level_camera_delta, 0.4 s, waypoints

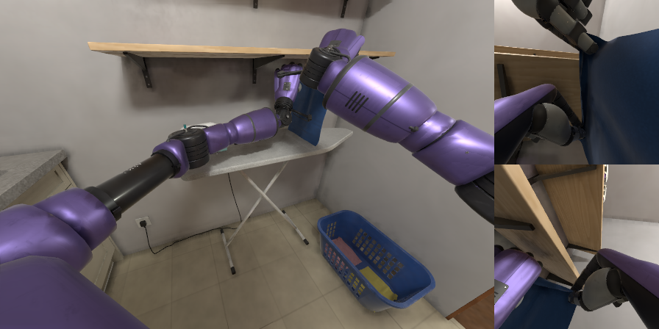R 365 10 835, 46 47 76, 32 -88 35, 0, tips 25 70 219, 29 92 220, 11 79 110, -18 75 98, -39 73 89. L 283 31 1052, 36 -14 92, 6 99 13, 0, tips 25 -69 219, 29 -92 220, 11 -79 110, -18 -75 98, -39 -73 89. Camera 1256, 0 51 86, 100 1 0

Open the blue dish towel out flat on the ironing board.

R497497506501499500501t504534487i506467486m500500500r500500500l501500500 L497500507499499500500t504465487i506532487m500501501r500500500l501500500
